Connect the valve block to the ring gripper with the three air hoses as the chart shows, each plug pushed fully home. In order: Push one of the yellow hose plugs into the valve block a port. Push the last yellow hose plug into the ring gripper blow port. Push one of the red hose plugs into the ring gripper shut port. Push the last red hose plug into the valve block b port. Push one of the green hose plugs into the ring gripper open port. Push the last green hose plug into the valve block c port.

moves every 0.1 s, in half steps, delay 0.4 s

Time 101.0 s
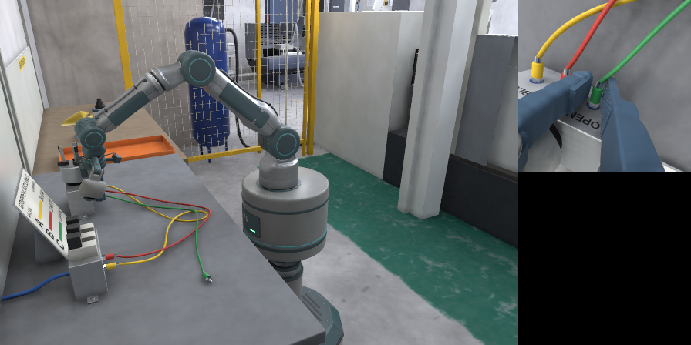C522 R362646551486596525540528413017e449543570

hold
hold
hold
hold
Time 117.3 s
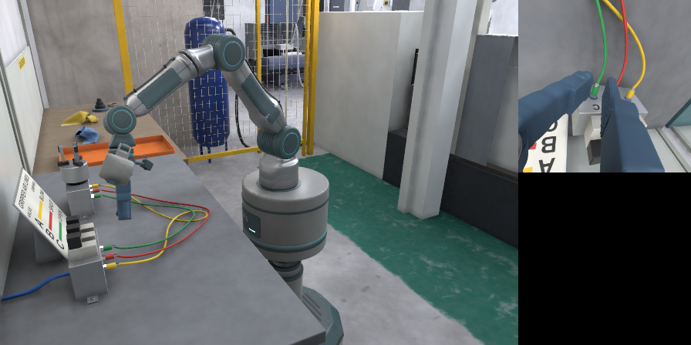C522 R409626482499594465542469415017e474528563

R529472536497506523500
R520482524498504517500
R509492512
hold
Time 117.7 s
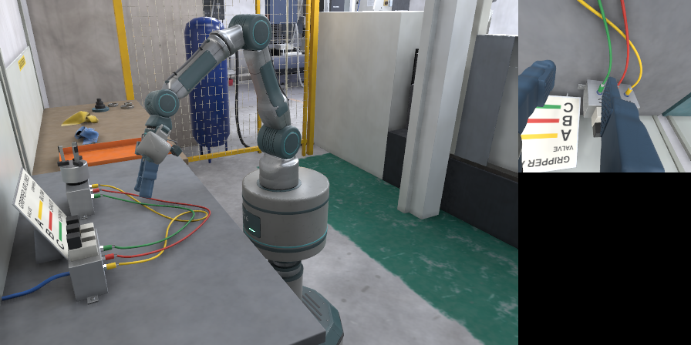C522 R419617495477590462545475414060e494516579

hold
hold
hold
hold
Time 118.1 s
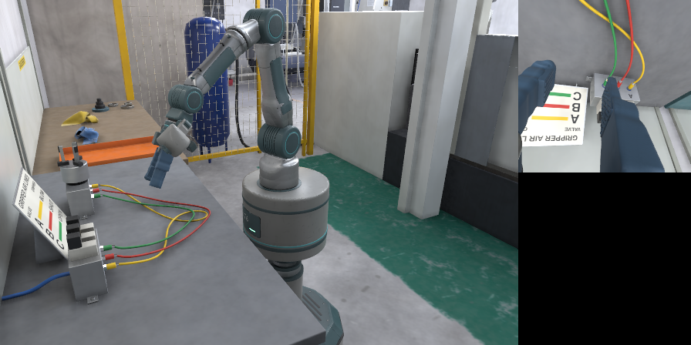C522 R424613500465585462545479413060e503513586

hold
hold
hold
hold
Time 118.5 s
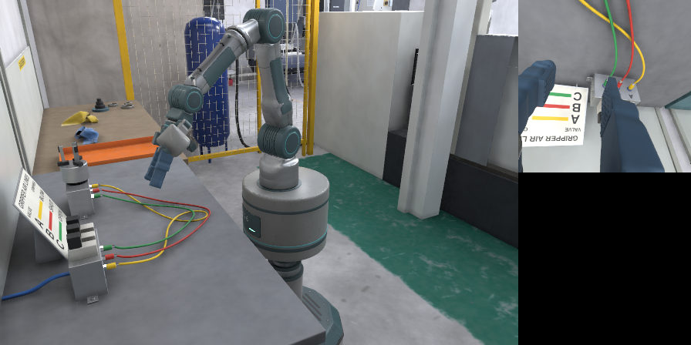C522 R424613500465586462545480413060e503513586

hold
hold
hold
hold
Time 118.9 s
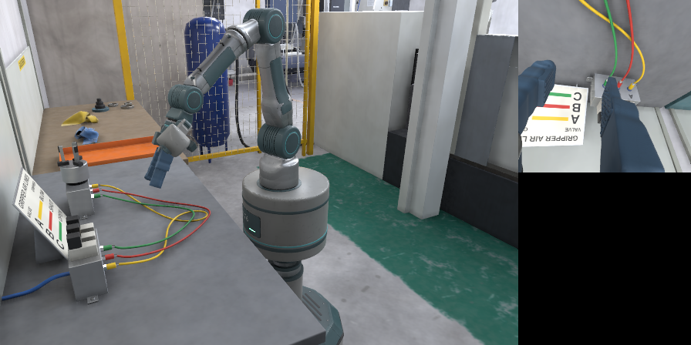C522 R424613500465586462545480413060e503513586

hold
hold
hold
hold
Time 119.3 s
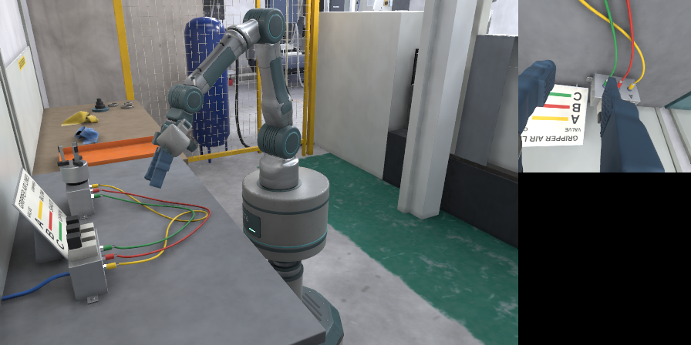C522 R424613500465586462545480413060e503513586

done
